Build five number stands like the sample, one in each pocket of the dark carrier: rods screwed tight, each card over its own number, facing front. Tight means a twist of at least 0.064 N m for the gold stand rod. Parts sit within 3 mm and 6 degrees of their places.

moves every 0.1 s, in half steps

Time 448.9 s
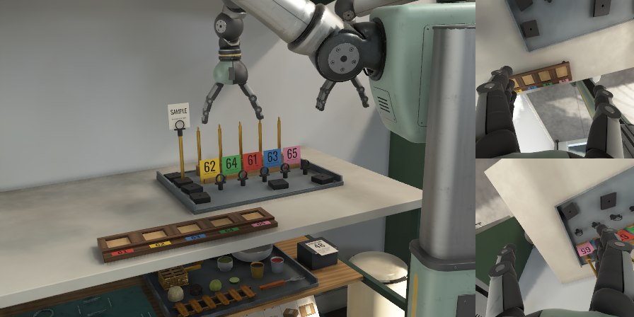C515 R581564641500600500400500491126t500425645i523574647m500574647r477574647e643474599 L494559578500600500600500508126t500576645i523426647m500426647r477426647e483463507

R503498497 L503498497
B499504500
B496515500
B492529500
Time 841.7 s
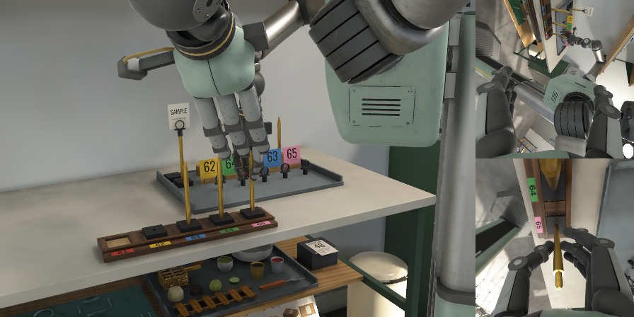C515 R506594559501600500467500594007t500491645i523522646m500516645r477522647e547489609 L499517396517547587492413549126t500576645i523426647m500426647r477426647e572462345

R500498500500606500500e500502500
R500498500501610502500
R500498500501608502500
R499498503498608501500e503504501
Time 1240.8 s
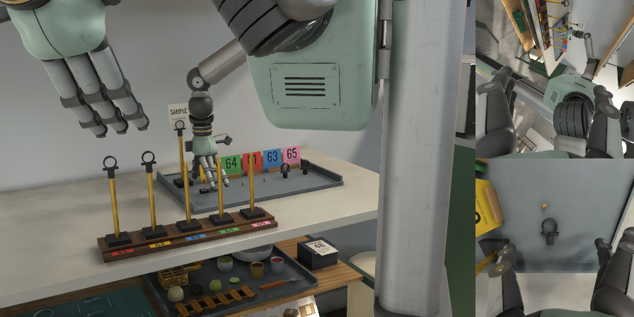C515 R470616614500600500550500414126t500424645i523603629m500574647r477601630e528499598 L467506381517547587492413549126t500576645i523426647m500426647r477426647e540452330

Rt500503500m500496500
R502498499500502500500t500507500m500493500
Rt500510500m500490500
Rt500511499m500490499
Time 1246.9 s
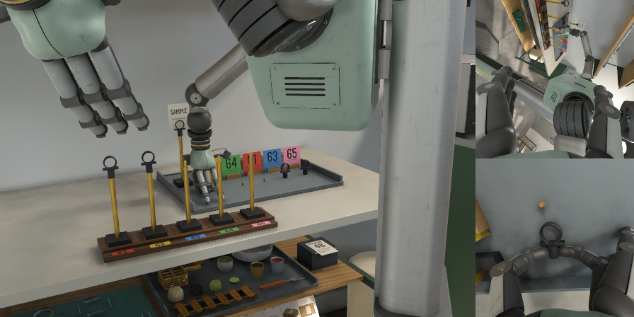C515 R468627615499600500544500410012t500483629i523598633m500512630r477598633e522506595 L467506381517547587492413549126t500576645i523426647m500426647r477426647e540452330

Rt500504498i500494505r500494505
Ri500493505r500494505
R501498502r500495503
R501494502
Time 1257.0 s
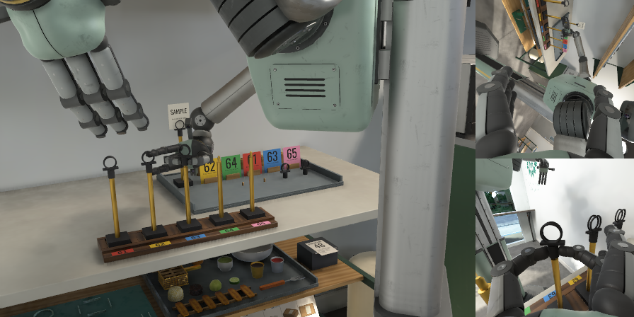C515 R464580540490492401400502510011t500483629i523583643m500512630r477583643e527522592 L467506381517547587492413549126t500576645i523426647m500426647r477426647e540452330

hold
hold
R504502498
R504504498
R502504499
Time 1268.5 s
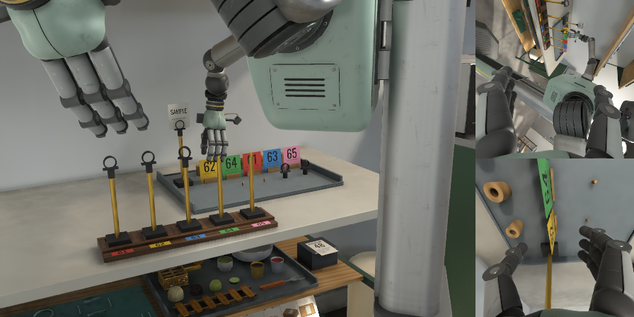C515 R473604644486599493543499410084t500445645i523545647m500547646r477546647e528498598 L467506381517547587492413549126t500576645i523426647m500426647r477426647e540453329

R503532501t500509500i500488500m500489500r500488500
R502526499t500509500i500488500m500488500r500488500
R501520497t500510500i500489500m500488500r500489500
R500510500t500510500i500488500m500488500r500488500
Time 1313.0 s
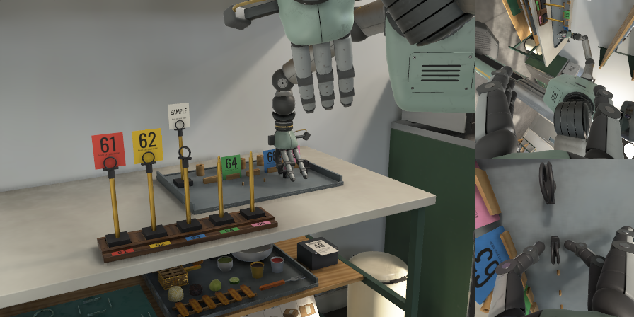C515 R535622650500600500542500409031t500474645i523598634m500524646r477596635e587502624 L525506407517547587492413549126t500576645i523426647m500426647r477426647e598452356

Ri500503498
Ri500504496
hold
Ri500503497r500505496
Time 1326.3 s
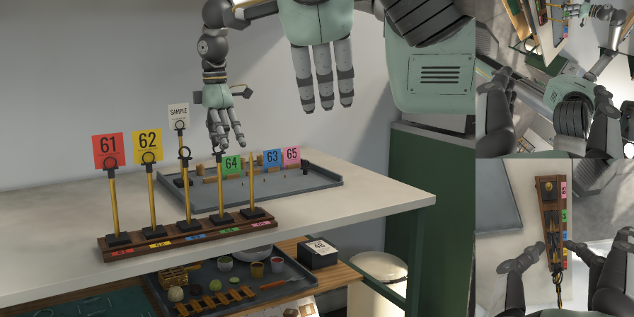C515 R485569551502600495540494409031t500475645i523599632m500524646r477602629e541471595 L525506407517547587492413549126t500576645i523426647m500426647r477426647e598453356

R500442511e513464499
R499456533501500502500
R500478559503500501500
R496494580504498500500
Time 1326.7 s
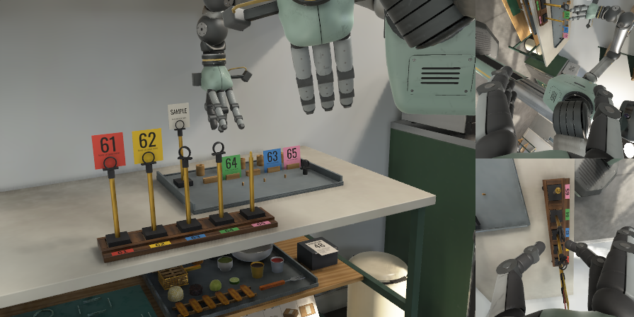C515 R485560557501600495541495409031t500475645i523599633m500524646r477602629e545466597 L525506406517547587492413549126t500576645i523426647m500426647r477426647e598453356

R493506588505498502500i500504496
R491512589
R494516586503498503500
R505522581505498502500i500504496e517506519
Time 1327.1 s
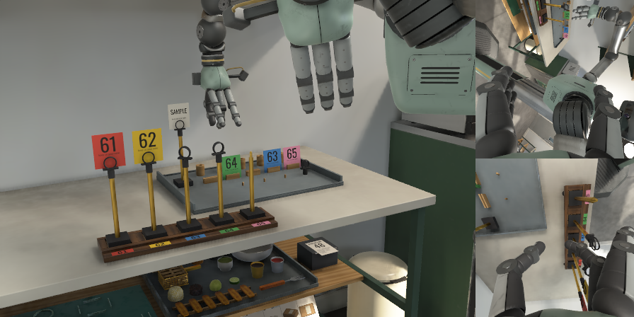C515 R483562577500600498542498409032t500475645i523598633m500524646r477602629e549468602 L525506407517547587492413549126t500576645i523426647m500426647r477426647e598453356

R521530574
R539540568
R550548563i500504496
R549548561
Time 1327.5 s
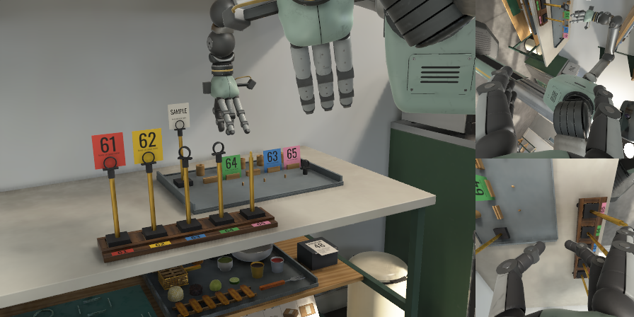C515 R489571591500600500542500409032t500475645i523598633m500524646r477602629e556471609 L525506407517547587492413549126t500576645i523426647m500426647r477426647e598452356

R547548562
R548550560
R548550560i500504496e542538532
R548550560
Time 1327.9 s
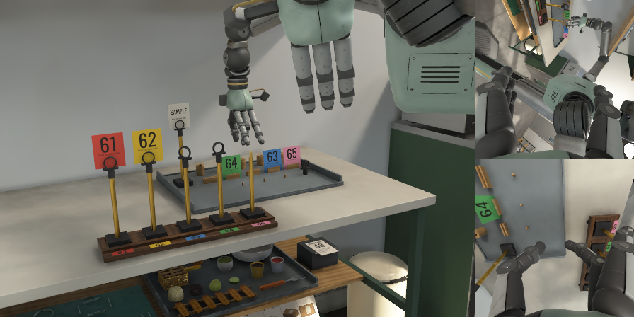C515 R499582605500600500542500409032t500475645i523598633m500524646r477602629e565478616 L525506407517547587492413549126t500576645i523426647m500426647r477426647e598452356

R550548559
R552542558e548536525
R557536560i500504496
R562528562
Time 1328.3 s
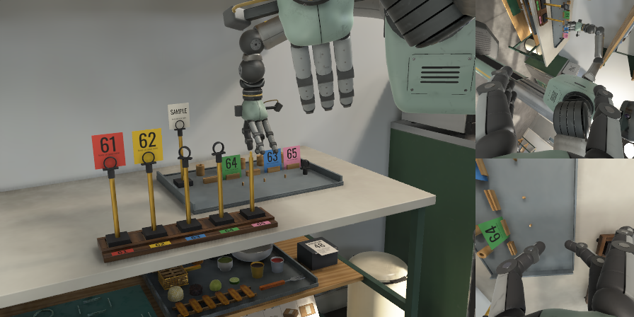C515 R510592617500600500542500409032t500475645i523597634m500524646r477602629e576485622 L525506407517547587492413549126t500576645i523426647m500426647r477426647e598453356

R564520561
R566516561e563522518
R569516562i500504497
R570516559
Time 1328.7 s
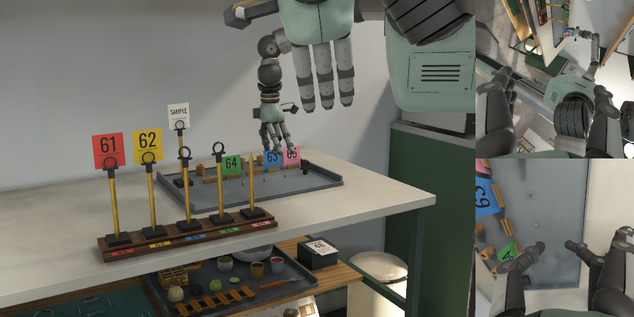C515 R524596631500600500542500409032t500475645i523597634m500524646r477602629e589489625 L525506407517547587492413549126t500576645i523426647m500426647r477426647e598452356

R570516559
R568514560i500504496
R565514559
R563512560i500504497e545516502
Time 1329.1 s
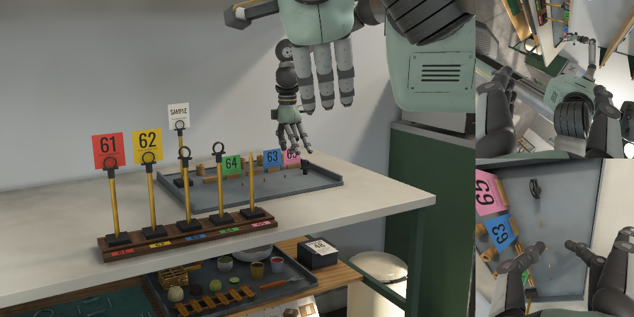C515 R539600644500600500542500409032t500475645i523599632m500524646r477602629e601492627 L525506407517547587492413549126t500576645i523426647m500426647r477426647e598452356

R566514561i500503498
R562524556i500503497
R550538550
R533550536i500502498
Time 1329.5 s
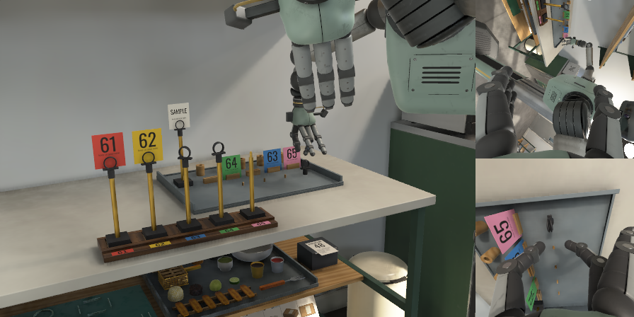C515 R551605656500600499542500409032t500475645i523600631m500524646r477602629e607495627 L525506407517547587492413549126t500576645i523426647m500426647r477426647e598453356

R519556524
R507554510
R503548501
R503540497
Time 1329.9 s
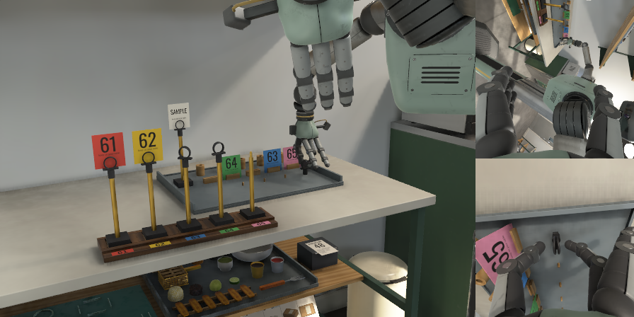C515 R554617659500600499542499409032t500475645i523601631m500524646r477602629e602499626 L525506407517547587492413549126t500576645i523426647m500426647r477426647e598453356

R504530498
R503518497
R501508497
hold
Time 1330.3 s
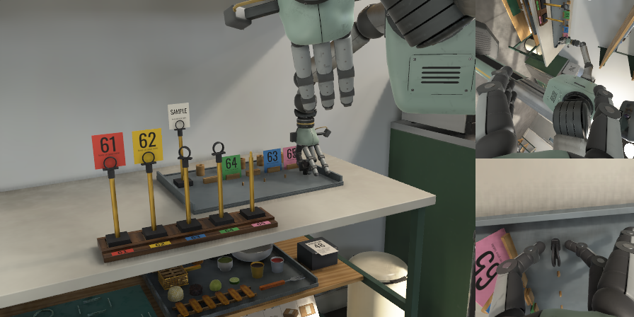C515 R554622659500600500542500409032t500475645i523601631m500524646r477602629e600501626 L525506407517547587492413549126t500576645i523426647m500426647r477426647e598453356

R502500499
hold
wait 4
R501496497
hold
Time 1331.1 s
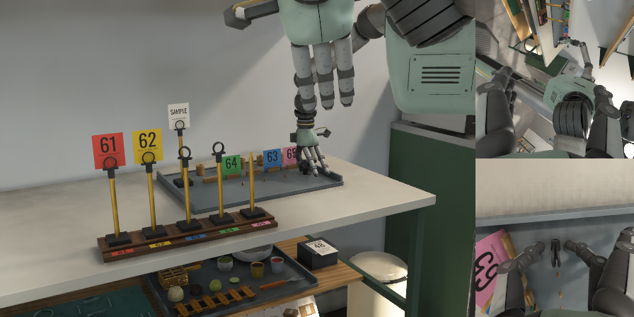C515 R554622659500600500542500409032t500475645i523601631m500524646r477602629e600501626 L525506407517547587492413549126t500576645i523426647m500426647r477426647e598453356

hold
R501498497
hold
Rt500502500i500501499m500499500
Rt500505500m500495500
Rt500505500
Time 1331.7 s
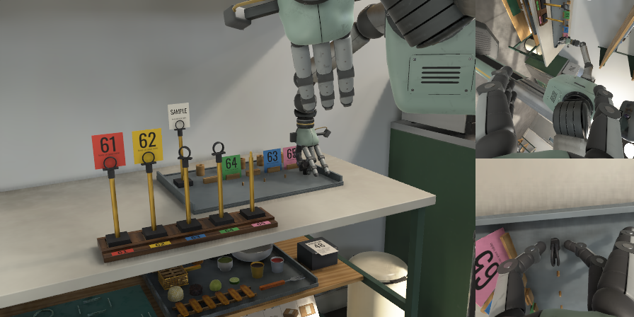C515 R554622659500600500542500409027t500477645i523600631m500522646r477602629e600501626 L525506407517547587492413549126t500576645i523426647m500426647r477426647e598453356

R503498497t500505500i500502498m500495500
Rt500505500m500495500
Rt500505500m500495500
Rt500505500m500495500
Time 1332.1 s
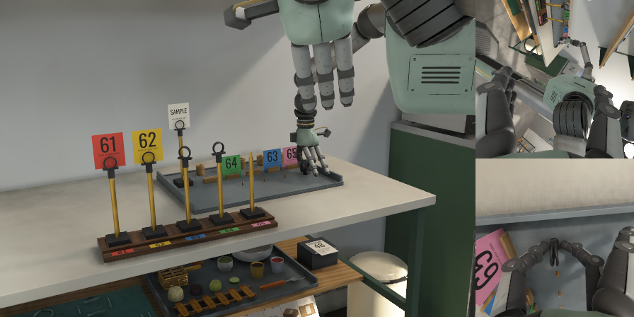C515 R554622659500600500542500409016t500483645i523600632m500516646r477602629e600501626 L525506407517547587492413549126t500576645i523426647m500426647r477426647e598453356

Rt500505500m500495500
Rt500503500m500495500
R502498499t500502499m500497499
Rt500505497i500499500m500492496r500495504
Ri500496503r500494505
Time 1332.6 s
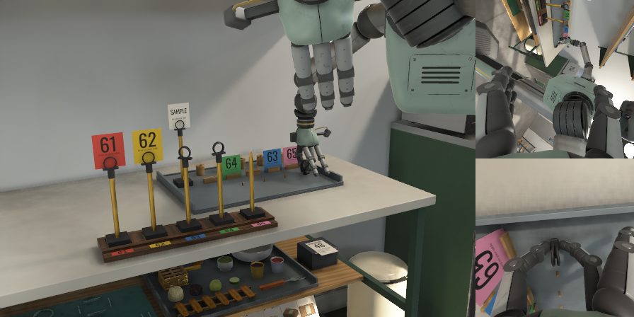C515 R554622659500600500542500409012t500485645i523599632m500514647r477602630e600501626 L525506407517547587492413549126t500576645i523426647m500426647r477426647e598453356

Rt500507498i500495504m500491497r500494505
Ri500497502r500494505
Ri500499501r500494505
Rr500493505
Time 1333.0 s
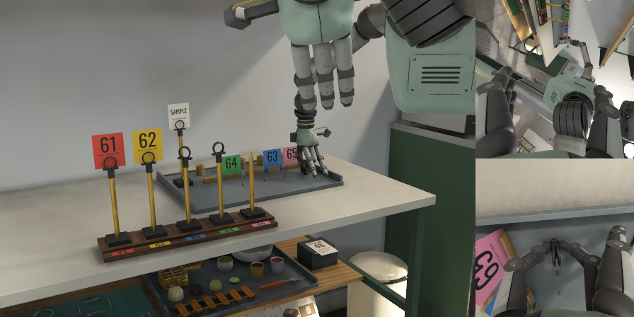C515 R554622659500600500542500409011t500486645i523590639m500514647r477594636e600501626 L525506407517547587492413549126t500576645i523426647m500426647r477426647e598453356

hold
Rt500505498i500500499r500498501
Rr500498501
Ri500499500r500497502
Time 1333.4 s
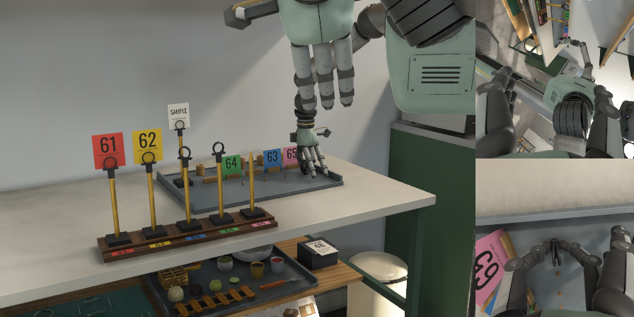C515 R554622659500600500542500409011t500486645i523590639m500514647r477589640e600501626 L525506407517547587492413549126t500576645i523426647m500426647r477426647e598453356

Ri500494503r500496502
hold
Ri500493504
Rr500497501
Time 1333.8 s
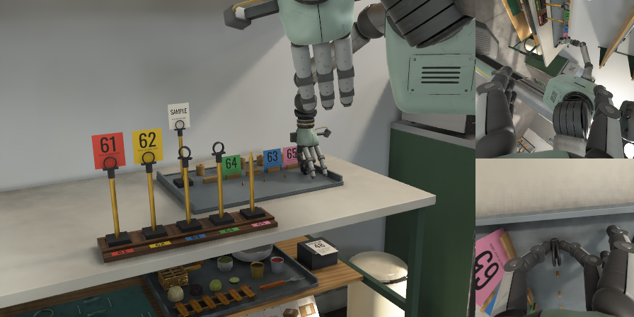C515 R554622659500600500542500409011t500486645i523585641m500514647r477585642e600501626 L525506407517547587492413549126t500576645i523426647m500426647r477426647e598453356

hold
hold
R502494499
R501486497
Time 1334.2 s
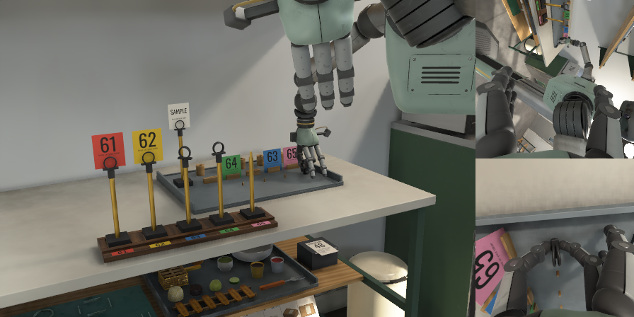C515 R554622659500600500542500409011t500486645i523582643m500514647r477582643e601501626 L525506407517547587492413549126t500576645i523426647m500426647r477426647e598453356

R501476497
R499466498
R498456496497500499500
R497450493
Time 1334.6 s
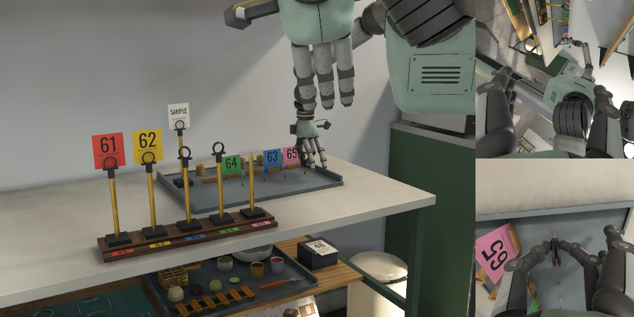C515 R554614658500600499542499409011t500486645i523582643m500514647r477582643e604498626 L525506407517547587492413549126t500576645i523426647m500426647r477426647e598453356

R486450482
R474454470500502500500
R461464452497502499500
R454474440
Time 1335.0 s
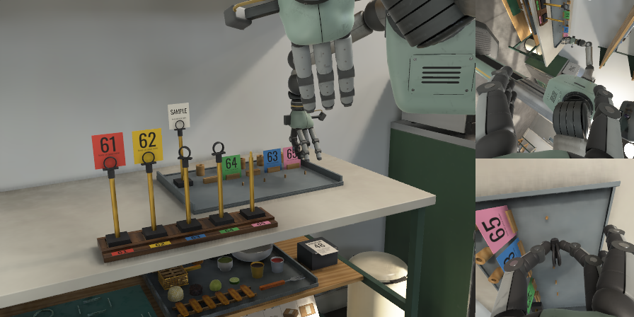C515 R547606651500600498541498409011t500486645i523582643m500514647r477582643e605496627 L525506407517547587492413549126t500576645i523426647m500426647r477426647e598453356

R445476435
R444476437
R445472439
R447470440497500499500
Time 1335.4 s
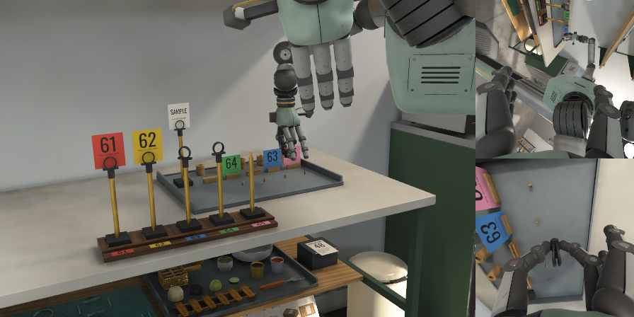C515 R535600637501600498542498409011t500486645i523582643m500514647r477582643e599494626 L525506407517547587492413549126t500576645i523426647m500426647r477426647e598453356

R448472442
R444472442
R443470444
R443468444498502501500
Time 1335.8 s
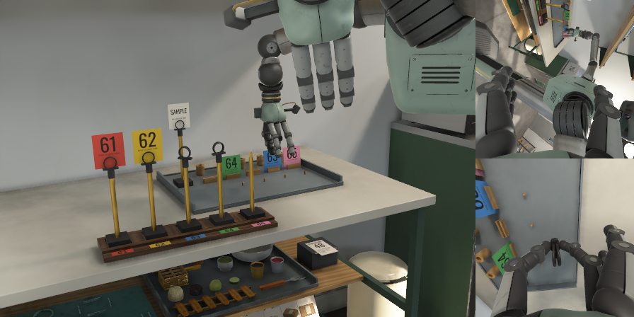C515 R522594625501600497541497409011t500486645i523582643m500514647r477582643e590493625 L525506407517547587492413549126t500576645i523426647m500426647r477426647e598453356

R442468443e448484490
R444470442
R444472442
R446474443
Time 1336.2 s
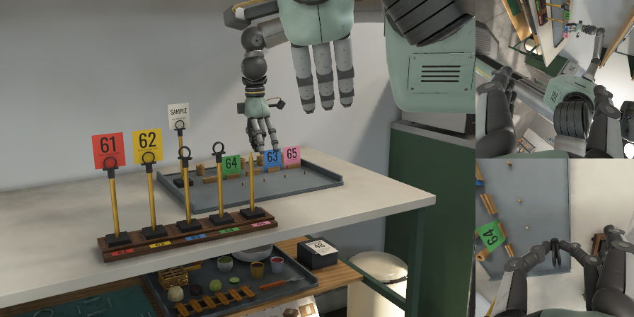C515 R510588613501600496541496409011t500486645i523582643m500514647r477582643e578490623 L525506407517547587492413549126t500576645i523426647m500426647r477426647e598452356

R451468443e444474477
R459462442
R467452440497500499500e457458477
R474450437
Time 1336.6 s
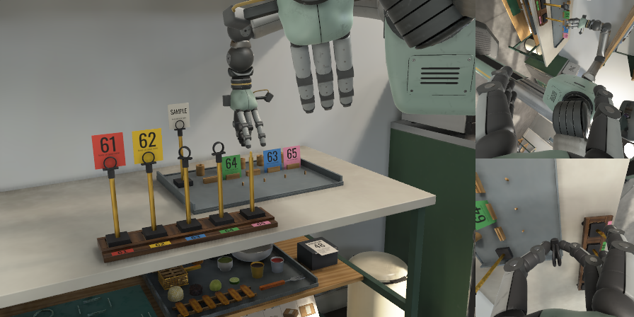C515 R500580600501600495541495409011t500486645i523582643m500514647r477582643e568484618 L525506407517547587492413549126t500576645i523426647m500426647r477426647e598453356

R478448435e467462480
R484452433e470456476
R494458431
R508466429
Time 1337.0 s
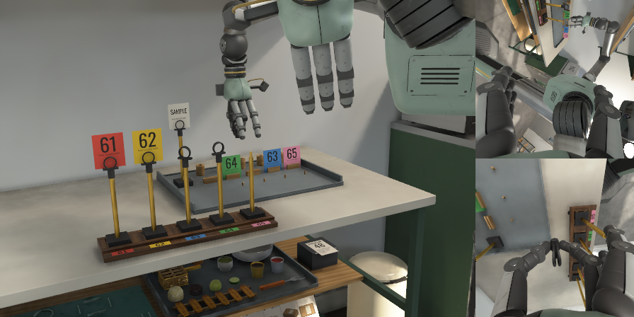C515 R497570585501600495541495409011t500486645i523582643m500514647r477582643e562476614 L525506407517547587492413549126t500576645i523426647m500426647r477426647e598453356

R515476426498502501500e486480489
R523490424e485474485
R529498426
R530500430
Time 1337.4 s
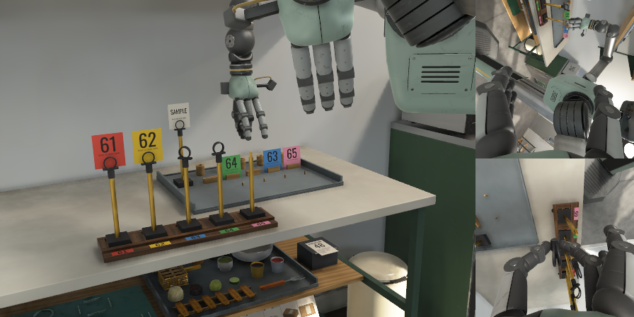C515 R502568569501600495540495408011t500486645i523582643m500514647r477582643e559472611 L525506407517547587492413549126t500576645i523426647m500426647r477426647e598452356

R527502438
R523504453
R516514471m500490496e487502490
R509520485
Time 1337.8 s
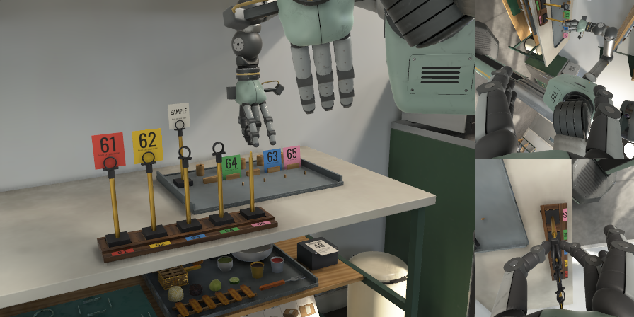C515 R506571560501600495540495408011t500486645i523582643m500514647r477582643e556472610 L525506407517547587492413549126t500576645i523426647m500426647r477426647e598453356

R503518497
R501510502
R502504504
hold
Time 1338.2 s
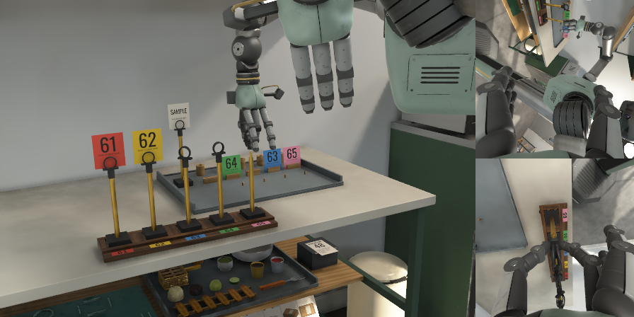C515 R506573560501600494540494408011t500485645i523582643m500514647r477582643e556473609 L525506407517547587492413549126t500576645i523426647m500426647r477426647e598453356

hold
hold
R503500501
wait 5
R505498502
hold
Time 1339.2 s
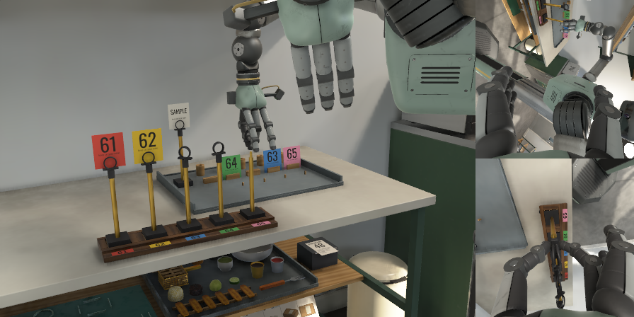C515 R506573560501600494540494408011t500485645i523582643m500514647r477582643e556473609 L525506407517547587492413549126t500576645i523426647m500426647r477426647e598453356

R503500503
hold
hold
R503502501
